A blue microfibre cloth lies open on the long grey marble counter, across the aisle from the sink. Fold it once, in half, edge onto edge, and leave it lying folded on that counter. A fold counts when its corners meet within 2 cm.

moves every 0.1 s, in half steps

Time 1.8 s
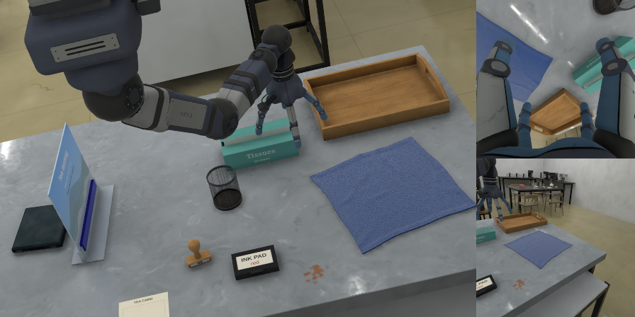C539 R483778611500600500487500599150t500414647i586500647m500586647r414500647e446726557

hold
Ri503500499r497500499
Ri511500495r489500495
Ri517500491r483500491
Ri521500487r479500487
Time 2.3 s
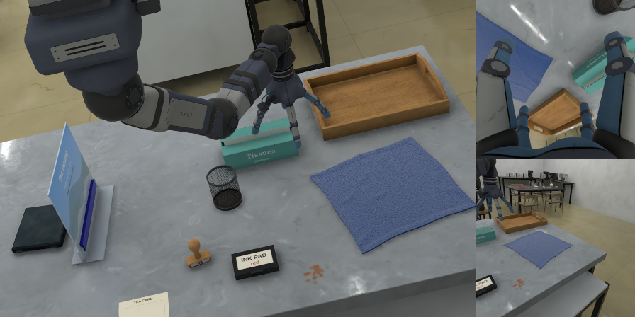C539 R483778611500600500487500599150t500414647i598500641m500586647r402500641e446726557

Ri516500489r484500489
Ri511500492r489500492
Ri507500495r493500495
hold
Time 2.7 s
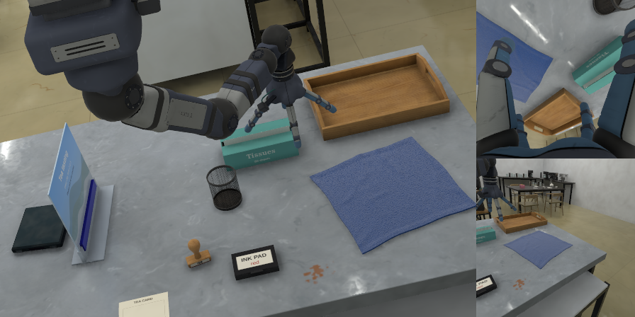C539 R483778611500600500487500599150t500414647i613500630m500586647r387500630e446726557

Ri502500498r498500498
R503500482501502498500t500504500m500496500
R507502456505506496500t500507500m500493500
R508504430510510492500t500510500m500490500
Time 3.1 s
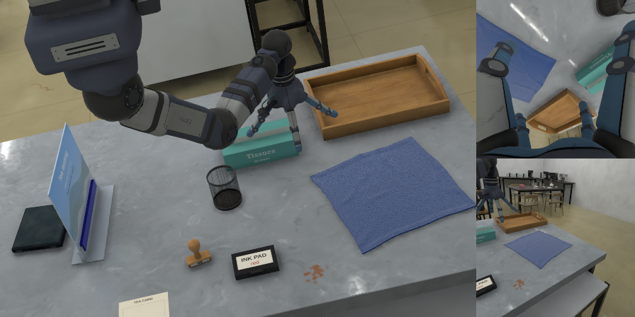C539 R484778605502600503490497599144t500420647i610500633m500580647r390500633e445730553

R510504416514512490500t500510500m500490500
R511504405512512489500t500509500m500490500
R513504402511512488500t500507500m500490500
R512504399510514490500t500505500m500489500
